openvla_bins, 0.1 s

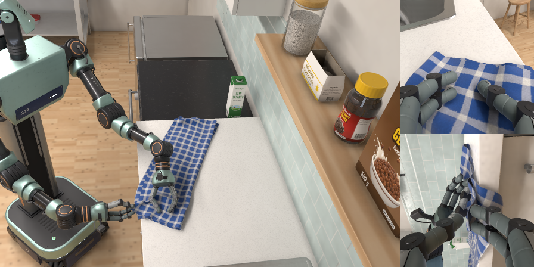R -266 286 1518, 96 -8 27, -13 73 67, 8, tips 0 -13 146, 12 12 146, -12 12 147. L -139 290 1531, 6 97 -23, -99 9 11, 26, tips 0 22 146, 12 -21 147, -12 -21 147. Camera 2194, 9 -73 -68

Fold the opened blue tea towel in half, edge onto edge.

123 131 129 128 130 126 36 128 132 128 128 124 128 128 125 128 128 128 128 128 128 128 52 128 128 128 128 128 128 128 128 128
